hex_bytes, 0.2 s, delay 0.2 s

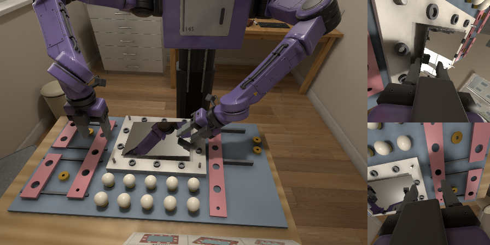R -256 450 405, 0 100 0, -100 0 4, 59. L 18 511 455, -67 74 9, -74 -67 3, 41. Base. Camera 1398, 2 70 72, 100 -3 0

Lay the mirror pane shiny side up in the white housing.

8008008008008008005F78087D17F48EA80B7F891D800800800
